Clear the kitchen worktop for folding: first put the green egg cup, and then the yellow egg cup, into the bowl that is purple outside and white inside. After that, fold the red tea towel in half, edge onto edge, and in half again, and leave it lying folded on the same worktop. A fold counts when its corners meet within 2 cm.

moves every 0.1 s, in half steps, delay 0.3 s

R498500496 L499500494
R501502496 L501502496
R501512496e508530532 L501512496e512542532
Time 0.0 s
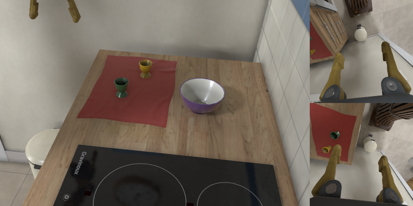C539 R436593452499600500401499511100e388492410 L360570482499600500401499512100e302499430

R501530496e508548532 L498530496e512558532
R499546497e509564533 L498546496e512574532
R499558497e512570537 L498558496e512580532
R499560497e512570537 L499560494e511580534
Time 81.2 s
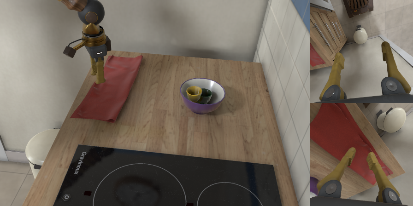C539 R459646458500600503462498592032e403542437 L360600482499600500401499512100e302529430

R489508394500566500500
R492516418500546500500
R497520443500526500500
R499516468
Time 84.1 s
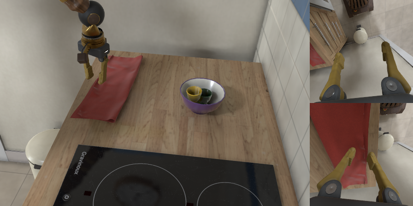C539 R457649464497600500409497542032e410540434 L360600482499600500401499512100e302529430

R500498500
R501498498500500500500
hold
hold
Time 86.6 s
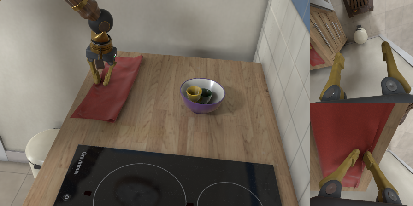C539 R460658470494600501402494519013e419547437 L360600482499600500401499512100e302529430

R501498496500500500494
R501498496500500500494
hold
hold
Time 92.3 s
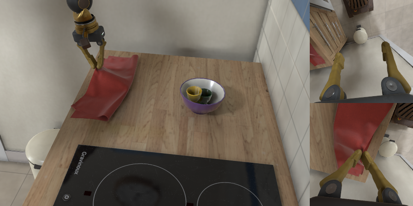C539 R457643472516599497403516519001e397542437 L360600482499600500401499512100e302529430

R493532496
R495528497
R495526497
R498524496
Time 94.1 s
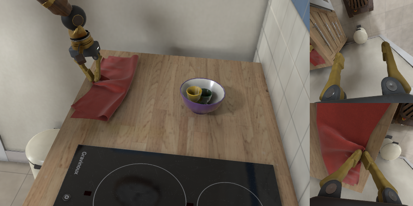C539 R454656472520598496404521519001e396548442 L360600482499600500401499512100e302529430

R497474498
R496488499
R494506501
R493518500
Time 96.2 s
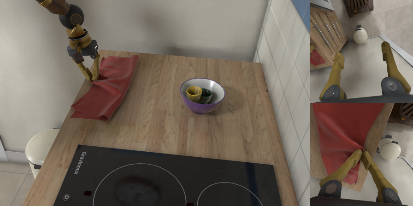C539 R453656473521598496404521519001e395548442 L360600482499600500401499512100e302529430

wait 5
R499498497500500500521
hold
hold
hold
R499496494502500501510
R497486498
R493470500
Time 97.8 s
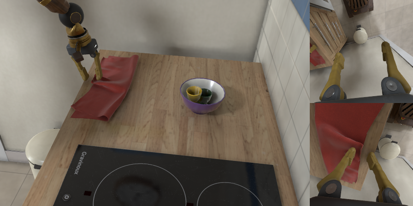C539 R452653473520598496404520519032e393546440 L360600482499600500401499512100e302529430

R514494594506502528500
R518508606507504533500
R515516607506502531500
R514520598506502523500
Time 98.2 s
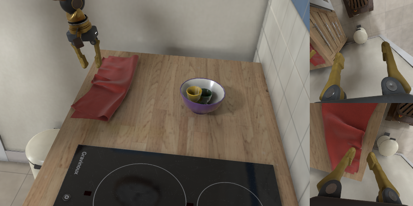C539 R452646483514599497403514519032e397548442 L360600482499600500401499512100e302529430

R509520576504502515500
R507518555
R503510528503500502500
hold
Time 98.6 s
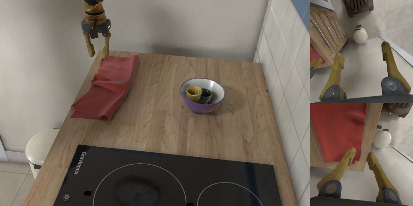C539 R455648499498600499402499521032e409557446 L360600482499600500401499512100e302529430

R498500499
hold
hold
hold
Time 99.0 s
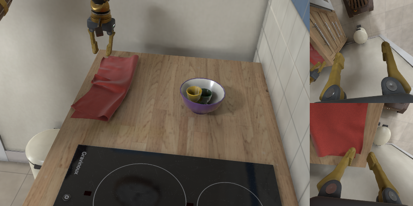C539 R456651507495600500402495521032e414564448 L360600482499600500401499512100e302529430

hold
hold
R498498496
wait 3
R496506495501496498500
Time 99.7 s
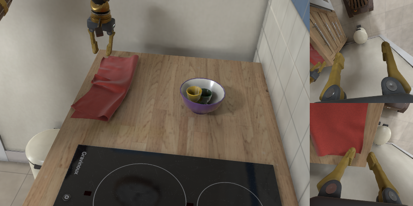C539 R456651507495600501402495521032e414564448 L360600482499600500401499512100e302529430

R495514497501492496500
R495522497499490494500
R495524497499490494500
R498524496e504562519
R498522496e508560517
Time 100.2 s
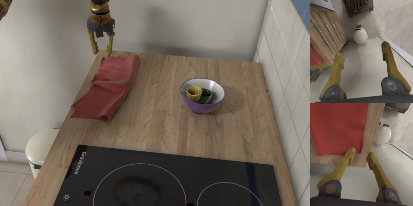C539 R456652508496600501402496519032e414564449 L360600482499600500401499512100e302529430

R497516493
hold
hold
R499498494
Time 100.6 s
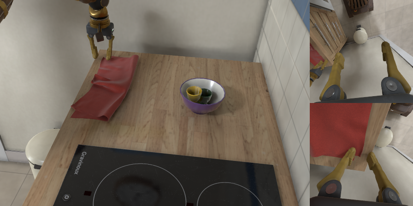C539 R455656508499600500401499515032e412568450 L360600482499600500401499512100e302529430

hold
hold
R503500495
R507500493501500498490
R513500492
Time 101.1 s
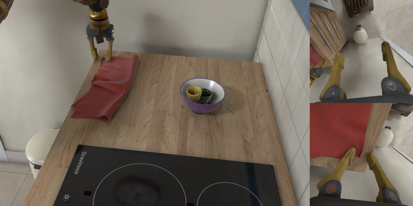C539 R455657508499600500401499515032e412568450 L360600482499600500401499512100e302529430

R516500491502500501483
R514500493502500501500
R513500492
R507498493
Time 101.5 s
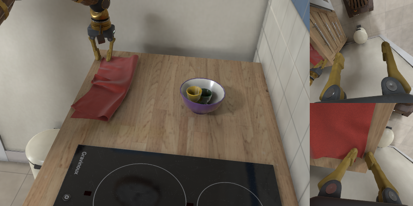C539 R457658508500600500401500515019e413568450 L360600482499600500401499512100e302529430

hold
hold
R499498494500500500494
R499498494500500500494
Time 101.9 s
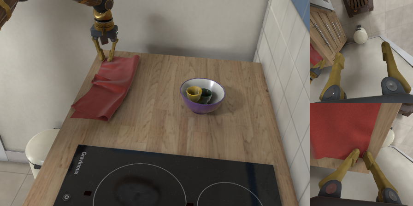C539 R459658507499600500401499515013e415569450 L360600482499600500401499512100e302529430

R497498493500500500494
R497498493500500500495
hold
hold
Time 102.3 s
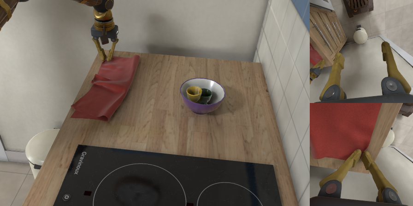C539 R459658507499600500401499515003e415569450 L360600482499600500401499512100e302529430

hold
R498496496
R498492496
R502486497501504498500
R506484499501506498500
R509484504501512498500
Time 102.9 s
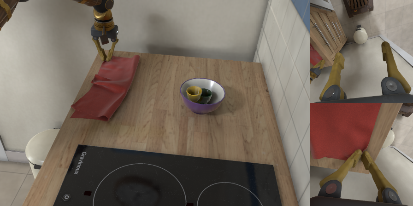C539 R459658507499600500401499515001e415569450 L360600482499600500401499512100e302529430

R511490505500514500500
R514496504500516500500
R514502504502516501500
R513506502502514501500
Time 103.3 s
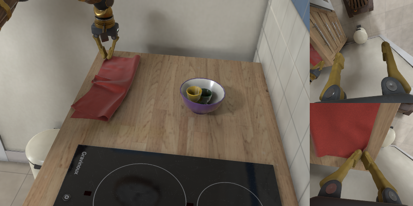C539 R461655509500600500402500519001e416570450 L360600482499600500401499512100e302529430

R510508499502512501500
R505506496
hold
hold
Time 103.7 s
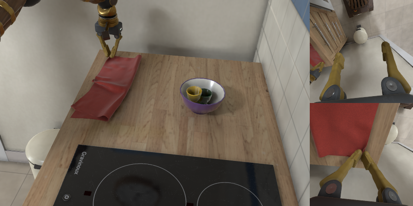C539 R463656510500600500404500527001e419573450 L360600482499600500401499512100e302529430

R496498492501500498500
hold
hold
hold
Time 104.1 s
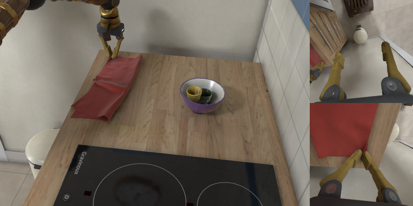C539 R464657511500600500405500530001e420575451 L360600482499600500401499512100e302529430

hold
hold
hold
hold
hold
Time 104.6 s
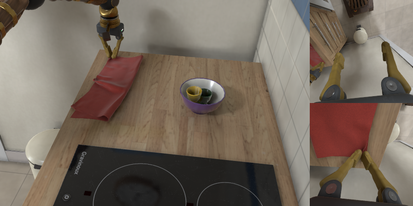C539 R464657511500600500405500530001e419575451 L360600482499600500401499512100e302529430

hold
hold
hold
hold
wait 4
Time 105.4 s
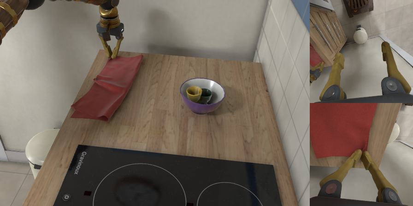C539 R464657511500600500405500530001e419575451 L360600482499600500401499512100e302529430

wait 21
R494498491
R491498492
hold
R493498493500500500522
hold
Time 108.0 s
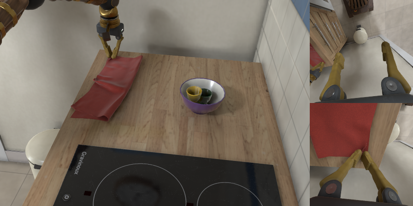C539 R464657511500600500405500530001e419575451 L360600482499600500401499512100e302529430

hold
hold
hold
R496498492
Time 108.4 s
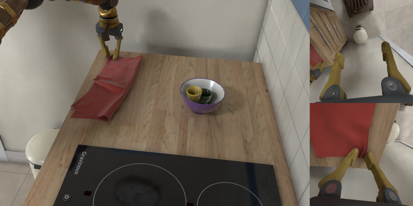C539 R464657511500600500405500530024e419574451 L360600482499600500401499512100e302529430

R492496494
R482496495
R472496498
R464498500
R462498503
R471500500
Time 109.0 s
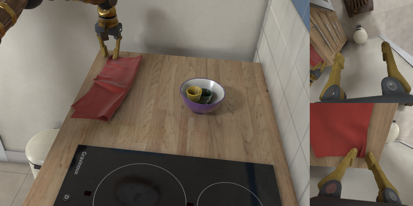C539 R462657511500600500405500530024e418574451 L360600482499600500401499512100e302529430

R483502496
R493504493
R497504491
hold
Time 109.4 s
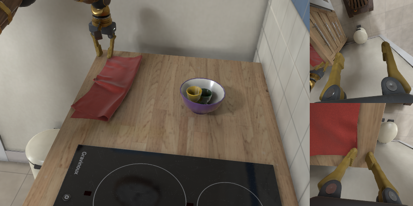C539 R457657513501600500405501530024e414573452 L360600482499600500401499512100e302529430

hold
R496496492
R497486493
R497472493
R498454489502500501508
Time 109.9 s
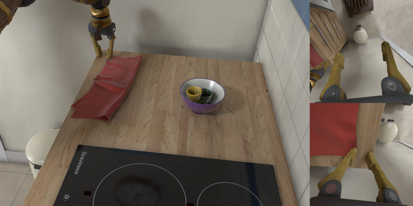C539 R457658513500600500405500530023e414573452 L360600482499600500401499512100e302529430

R493440471502496501500
R488434446502492501500e482462491
R480450415502486501500e469444484
R475472390501482503500e468438476
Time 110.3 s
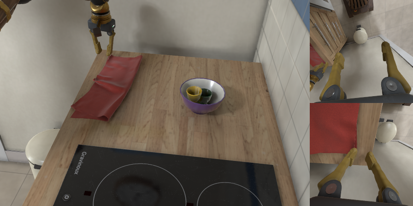C539 R457653512500600500405500530029e414571451 L360600482499600500401499512100e302529430

R473490374499478502500e473440472
R473498367499478502500e482444469
R472500366499478502500e488450468
R472502366498478503500e496454466
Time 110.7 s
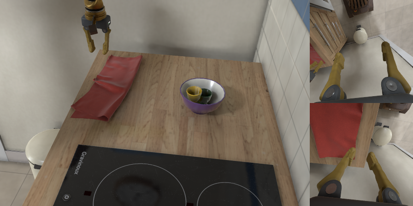C539 R454645498499600501402499522032e408556446 L360600482499600500401499512100e302529430

R472502366498478503500e503458463
R472502366498478503500e508462462
R473502364499478502500e513464458
R473502367499478502500e518468459
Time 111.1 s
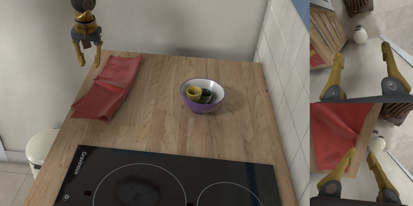C539 R449646476498600501400498508032e404542436 L360600482499600500401499512100e302529430

R476510371499480502500e525476466
R481520381499484502500e533488476
R485526403
R492526430
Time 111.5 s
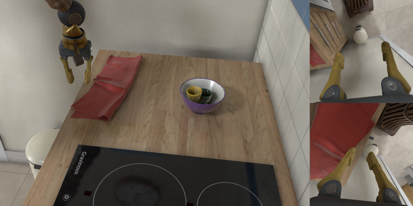C539 R444646454497600501400497495032e407531425 L360600482499600500401499512100e302529430

R496516459
R499508480
hold
hold
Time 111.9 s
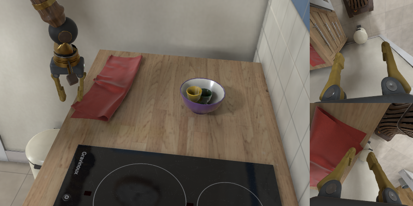C539 R442650438496600500401496490032e414527417 L360600482499600500401499512100e302529430

hold
hold
hold
R502498494
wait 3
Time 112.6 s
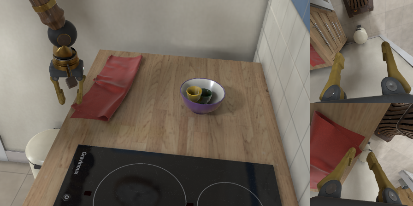C539 R442651437496600500401496490032e415527416 L360600482499600500401499512100e302529430

R502500497
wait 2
R501512498
R499524502499500502500
R499532502
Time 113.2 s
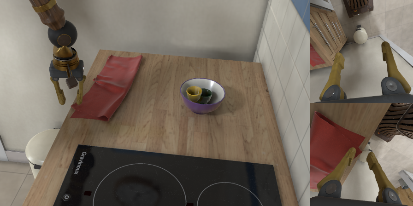C539 R442651437496600500401496490032e416527416 L360600482499600500401499512100e302529430

R500532500
R501520498
hold
hold
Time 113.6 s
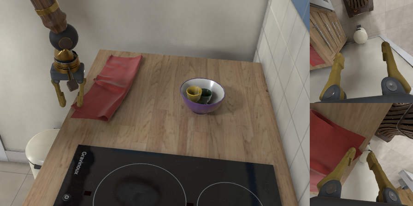C539 R442655438495600499401495490032e418529418 L360600482499600500401499512100e302529430

hold
hold
R505502496
R509502497501500498491
R515502496
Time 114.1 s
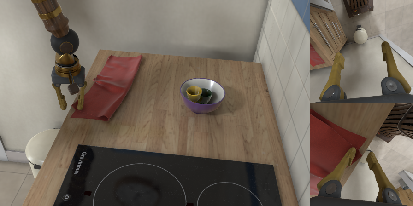C539 R442657438495600499401495490031e421531420 L360600482499600500401499512100e302529430

R518502498500500500484
R517502497
R516500498
R511500498
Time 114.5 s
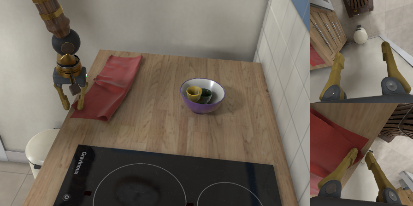C539 R443657438496600500401496490019e421531420 L360600482499600500401499512100e302529430

hold
R503500495
R502500494501500498494
R501500496501500498494
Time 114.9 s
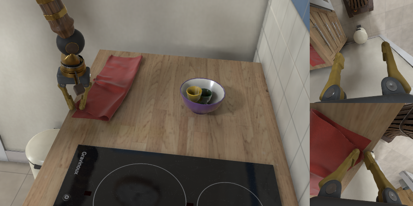C539 R445658438496600499401495490012e423532420 L360600482499600500401499512100e302529430

R501500496500500500494
hold
hold
hold
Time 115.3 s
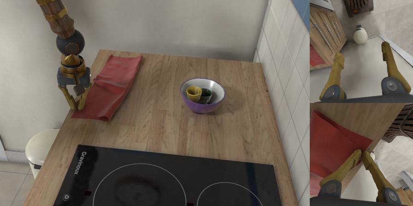C539 R445658438496600500401496490003e423532420 L360600482499600500401499512100e302529430

hold
hold
hold
hold
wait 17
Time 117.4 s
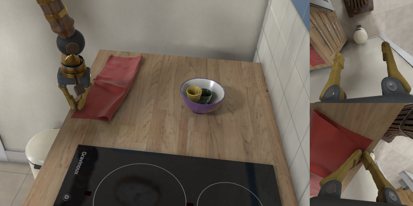C539 R445658438496600499401496490002e423532420 L360600482499600500401499512100e302529430

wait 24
R501496496
R501492496
R503486492502496497500
R506482487502492494500
R509480482503488492500
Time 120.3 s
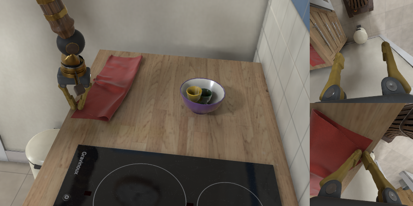C539 R445658438496600499401496490002e423532420 L360600482499600500401499512100e302529430

R511482476502484494500
R511486473501482496500
R512492472499480497500
R509502475498482499500
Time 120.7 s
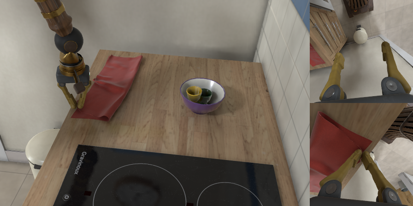C539 R446655437498600500401498486002e421530418 L360600482499600500401499512100e302529430

R506510480500486500500
R504516483500490500500
R503516485500492500500
R502512489
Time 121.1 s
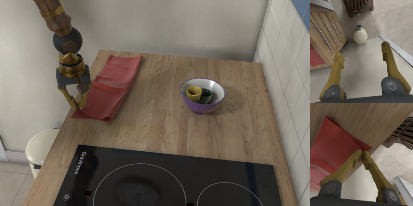C539 R448654433500600500404500473002e424528414 L360600482499600500401499512100e302529430

hold
hold
R501498496501500498500
hold
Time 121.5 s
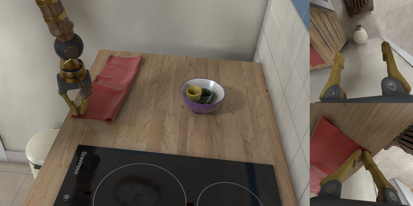C539 R448657431500600500405500469002e427530414 L360600482499600500401499512100e302529430

hold
hold
hold
hold
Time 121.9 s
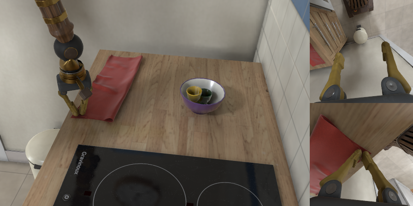C539 R448657431500600500405500469002e427530414 L360600482499600500401499512100e302529430

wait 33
R499498497
hold
R498500496
R499500494500500500522
R501500496
hold
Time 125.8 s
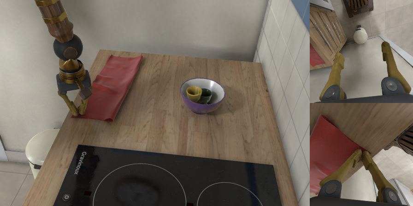C539 R448657431500600500405500469002e427530414 L360600482499600500401499512100e302529430

hold
hold
R499496494
R496496495
